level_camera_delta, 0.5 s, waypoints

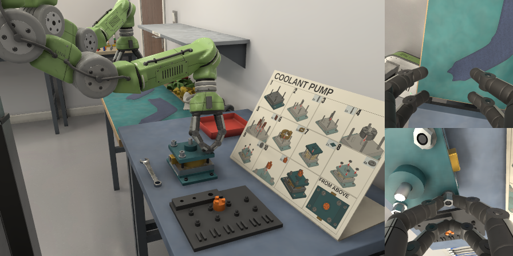R 40 389 814, 4 93 -38, 99 0 11, 6, tips 18 -11 147, 18 11 146, -18 5 145, -18 -4 145. L -280 310 1434, 0 100 0, 86 0 51, 55, tips 19 35 146, 18 -36 146, -18 -35 147, -18 35 146. Base. Camera 481, 0 38 93, 100 1 0

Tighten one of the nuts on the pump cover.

R500500500500510500494t501532480i497459471m500463472r500537471 L500500500t500500500i500499500m500500500r500500500 B500500500
